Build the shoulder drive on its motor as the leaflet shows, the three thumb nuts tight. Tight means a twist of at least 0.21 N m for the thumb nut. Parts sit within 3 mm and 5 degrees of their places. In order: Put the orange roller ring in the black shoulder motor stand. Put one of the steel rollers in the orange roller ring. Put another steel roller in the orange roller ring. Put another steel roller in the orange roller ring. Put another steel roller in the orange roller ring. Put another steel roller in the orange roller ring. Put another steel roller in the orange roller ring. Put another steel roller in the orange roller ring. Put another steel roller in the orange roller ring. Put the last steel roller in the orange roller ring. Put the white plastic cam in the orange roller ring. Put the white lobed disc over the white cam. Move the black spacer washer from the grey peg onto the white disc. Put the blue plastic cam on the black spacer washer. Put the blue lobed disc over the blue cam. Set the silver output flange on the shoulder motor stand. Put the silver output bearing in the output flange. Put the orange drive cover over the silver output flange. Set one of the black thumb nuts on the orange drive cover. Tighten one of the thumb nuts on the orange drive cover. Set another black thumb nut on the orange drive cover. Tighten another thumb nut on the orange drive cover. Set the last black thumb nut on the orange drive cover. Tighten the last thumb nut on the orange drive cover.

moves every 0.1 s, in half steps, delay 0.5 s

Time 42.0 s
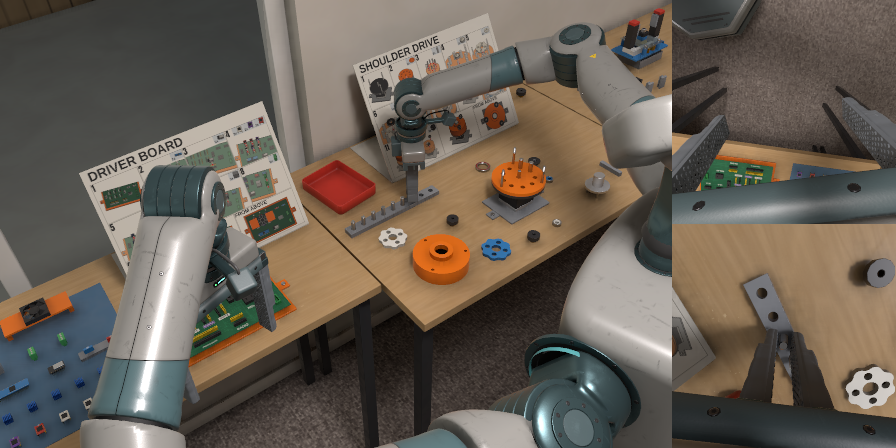C541 R526755559500600500499500400009e606661546 L450673385500600500435500424128e447638307

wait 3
R502480500
R506458500
R521432501500498502500e523464500
R543418499500494500500
R581420500500486500500
R616428502498480500500
R641438504498472499500
R652444505498468499500
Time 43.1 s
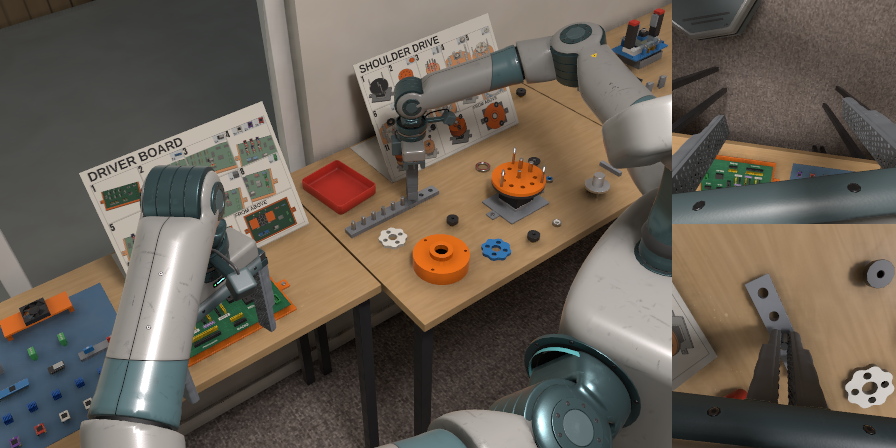C541 R526752560500600500500500400009e608659546 L450673386500600500435500424128e447638307

R656448504500466498500e650498481
R656450504500466498500e646502474
R653452503500468498500e642508466
R645460503500470498500e627518464
R622484500500478498500e605522465
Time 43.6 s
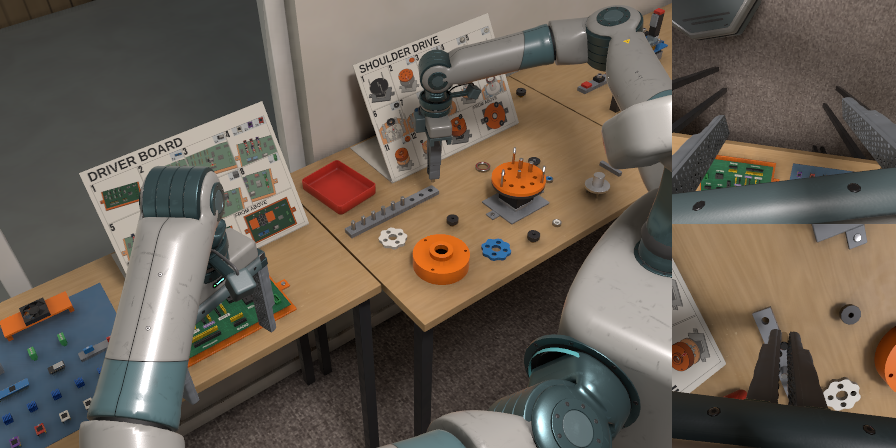C541 R544738560499600500511500401009e630654545 L450673385500600500435500424128e447638307

R591510502500486498500
R556532500
R527540499
R510532498
hold
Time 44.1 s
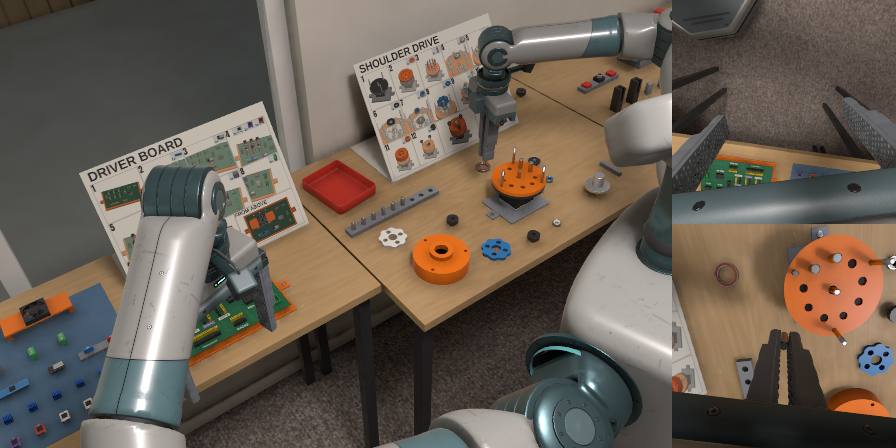C541 R573728561499600500533501405009e658656539 L450673386500600500435500424128e447638307

hold
hold
hold
hold
hold
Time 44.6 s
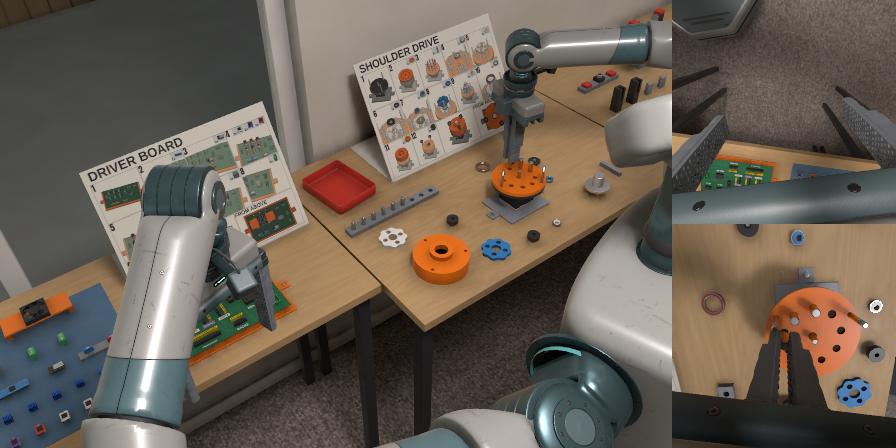C541 R583734561500600500537500407009e664659537 L450673386500600500435500424128e447638307

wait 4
R500498498
R500502498
R500506498
R502508500
R502510500
R501510498
R501512498
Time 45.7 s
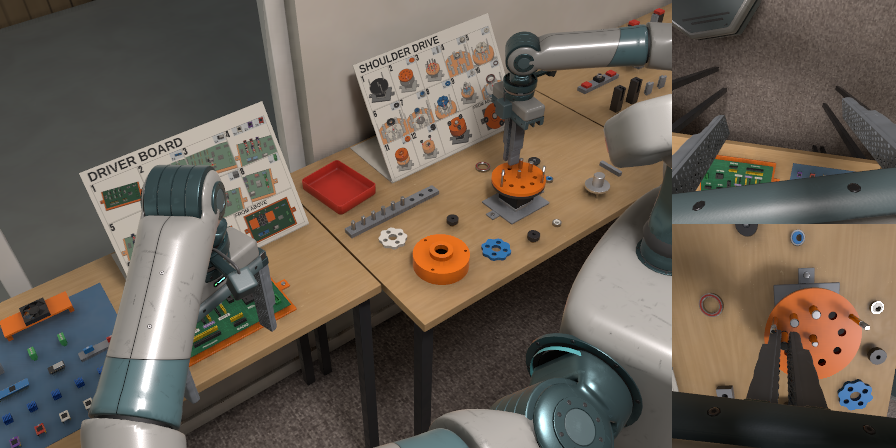C541 R582735561500600500537500407009e664659537 L450673386500600500435500424128e447638307

R500510498
hold
hold
hold
R500498500
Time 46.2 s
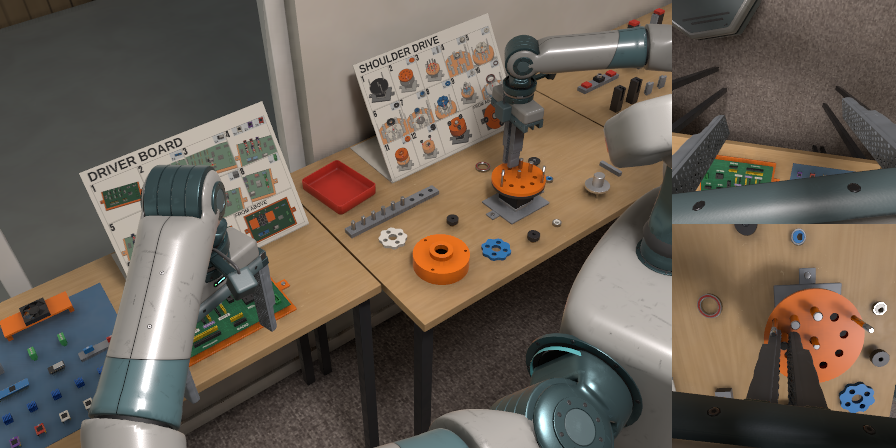C541 R583737561500600500536500407009e664660537 L450673386500600500435500424128e447638307

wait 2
R501498498
hold
R501498498500500500510
R501498498500500500507
hold
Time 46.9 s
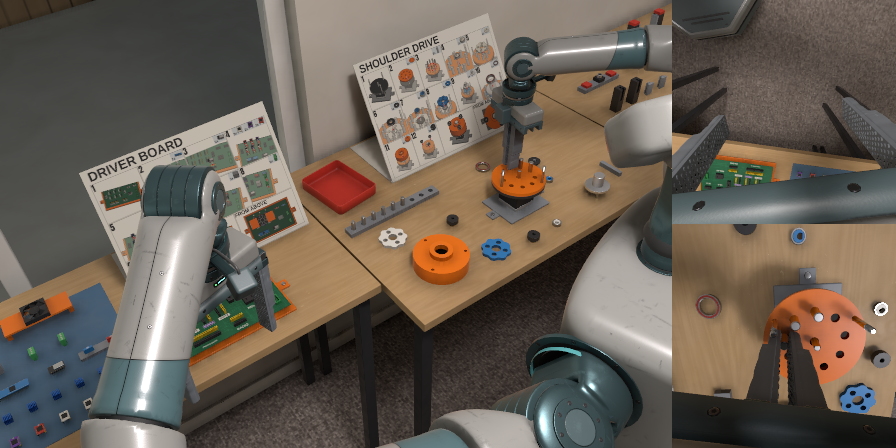C541 R582737561500600500537500407009e663660537 L450673386500600500435500424128e447638307

hold
R501494498
R501478498
R498458499
R489442499
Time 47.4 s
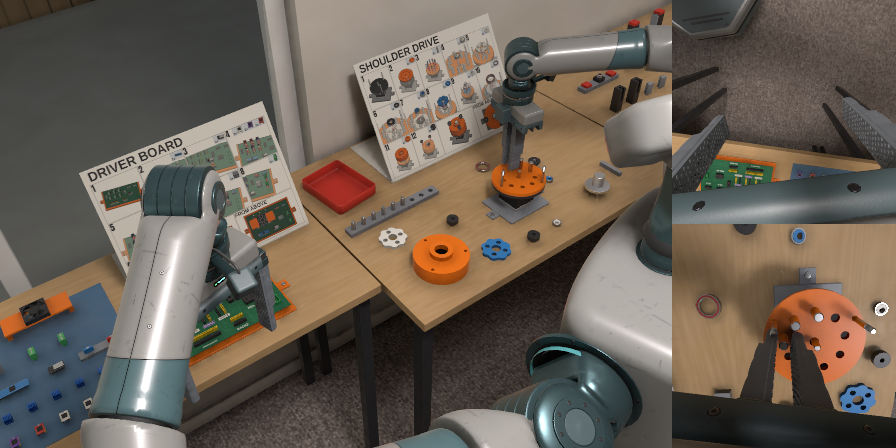C541 R582737561500600500536500407016e663660537 L450673386500600500435500424128e447638307

R474442496
R443464494500502500500
R411492489500504500500
R381520487500506500500e381472536
R364538485500508500500e363478537
R356546485500510500500
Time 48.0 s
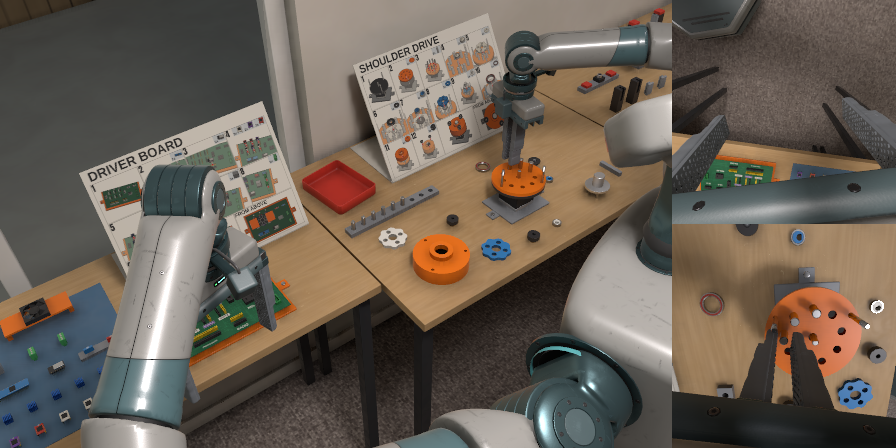C541 R582732561500600500536500407016e663658537 L450673386500600500435500424128e447638307

R353550483500512502500
R353552483500512502500
R352552484500512502500
R352554484500510502500
R362556485502510501500e354522495
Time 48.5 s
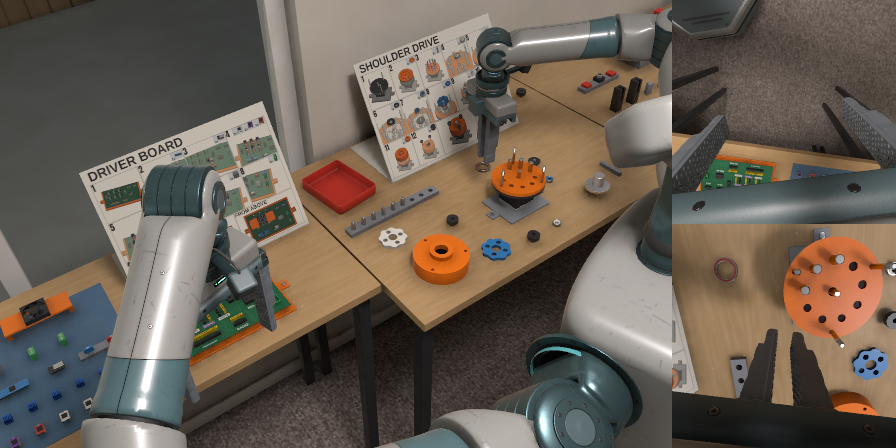C541 R562732560501600500533500406016e642654544 L450673386500600500435500424128e447638307

R389562487e376528492
R421560491e411530491
R455556495e445528493
R479544499
R494528501
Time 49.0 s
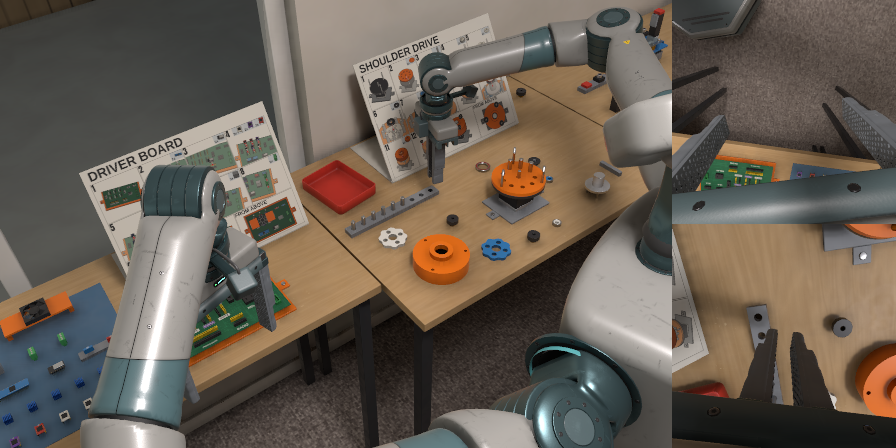C541 R533743557501600499526499403016e612656546 L450673386500600500435500424128e447638307

R500512500500500502484
hold
hold
hold
hold
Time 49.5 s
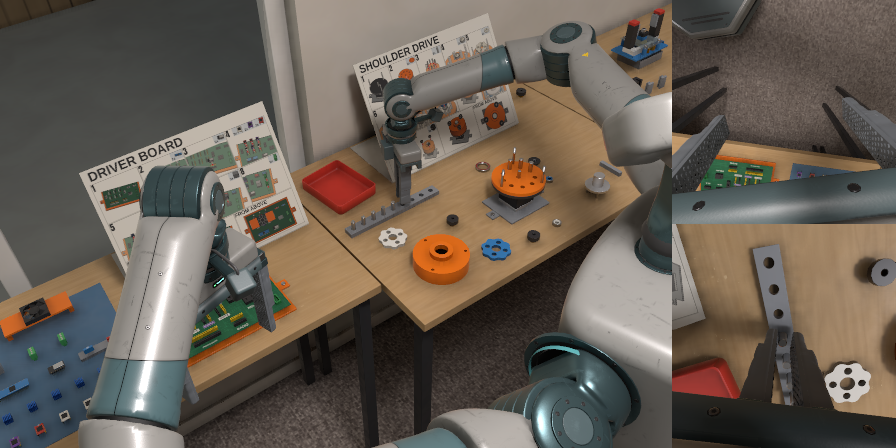C541 R520754556501600500524500403016e600661545 L450673385500600500435500424128e447638307

hold
R502478500
R506456499
R523432500500502500500
R549420500
R591426502500504500500
R627438503e625472506
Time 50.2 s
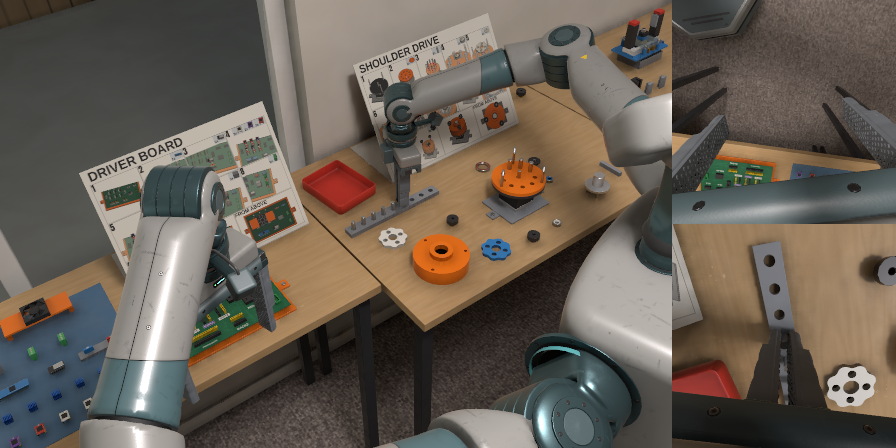C541 R520755556500600500524500403009e601661545 L450673385500600500435500424128e447638307

R653450503498506500500e646478500
R666456504498506499500
R670460503498508499500
R667462501
R659466501500506498500
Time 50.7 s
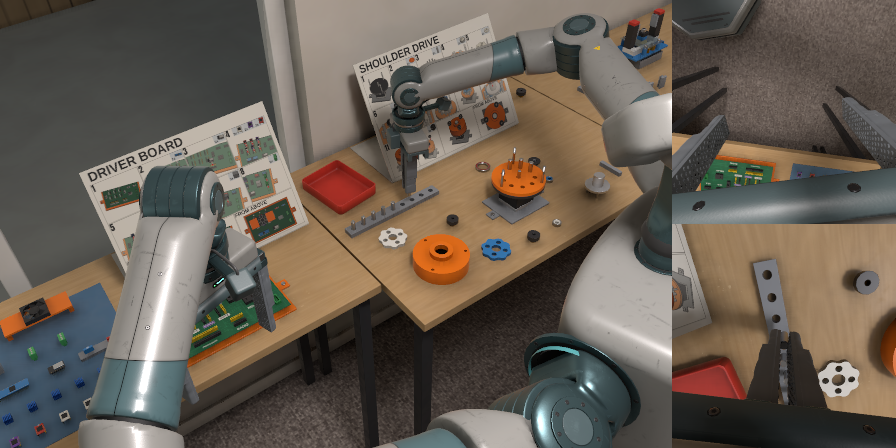C541 R528743556500600501523501403009e614655546 L450673385500600500435500424128e447638307

R645474501
R610492501500504498500
R574508500
R539514500
R518510499
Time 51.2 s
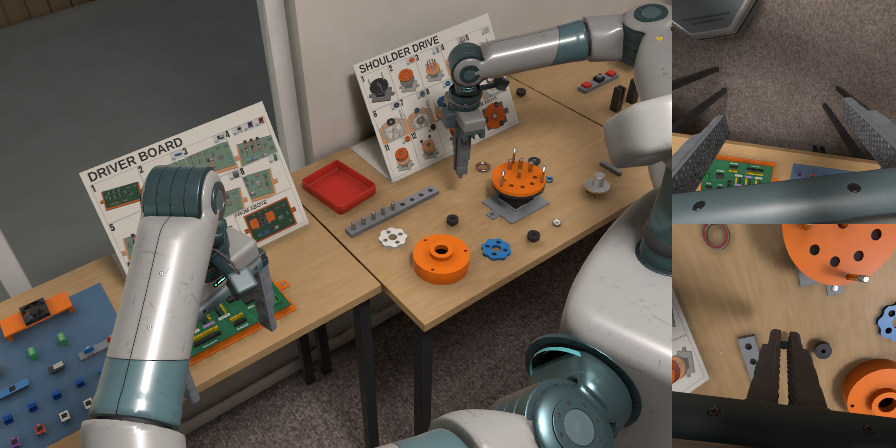C541 R560734557499600500519501402009e647655543 L450673386500600500435500424128e447638307

hold
hold
hold
hold
hold
